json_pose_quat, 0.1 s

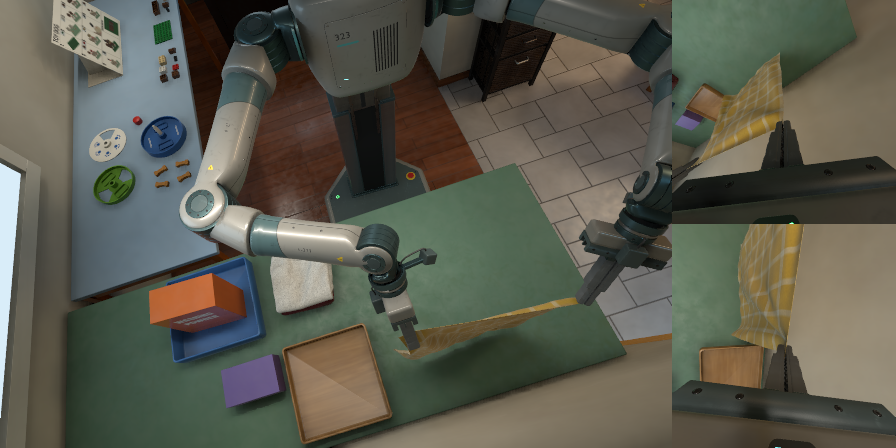R 785 -95 412, 58 9 -81, 82 0 58, 2. L 787 268 415, 44 -37 -82, 50 86 -11, 2. Base. Camera 843 -139 1244, -40 -6 -91, 23 96 -16
{"right": {"position": [0.785, -0.095, 0.412], "rotation": [0.185, 0.663, 0.683, 0.243], "gripper": 0.002}, "left": {"position": [0.787, 0.268, 0.415], "rotation": [0.273, 0.235, 0.924, -0.128], "gripper": 0.002}, "base": [0.000, 0.000, 0.000]}

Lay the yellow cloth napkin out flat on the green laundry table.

{"right": {"position": [0.774, -0.097, 0.402], "rotation": [0.197, 0.659, 0.680, 0.255], "gripper": 0.000}, "left": {"position": [0.775, 0.268, 0.402], "rotation": [0.277, 0.234, 0.924, -0.119], "gripper": 0.004}}
